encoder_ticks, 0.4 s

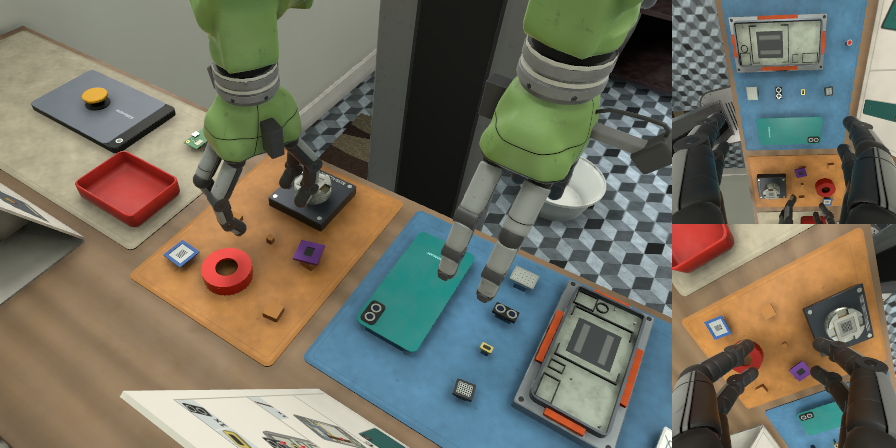R joints -15 -26 63 75 123 144 -8, 422 -109 66, 0 0 -100, -82 57 0, 64, tips 18 -40 147, 18 40 146, -18 39 146, -18 -39 146. L joints -8 -33 84 66 110 160 -78, 429 151 143, 0 0 -100, 97 -26 0, 126, tips 18 74 147, 18 -74 147, -18 -74 147, -18 74 147. Torso joints 723. Camera 791 128 497, -63 -25 -74, -38 93 1
1882,1747,2763,2898,3445,3688,1958,64,18,-40,147,18,40,146,-18,39,146,-18,-39,146,1961,1674,3007,2794,3295,3868,1164,126,18,74,147,18,-74,147,-18,-74,147,-18,74,147,723

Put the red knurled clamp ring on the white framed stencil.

1905,1789,2777,2827,3477,3653,1777,64,18,-40,147,18,40,146,-18,40,147,-18,-40,146,1961,1674,3008,2793,3295,3868,1164,126,18,74,147,18,-74,147,-18,-74,147,-18,74,147,723
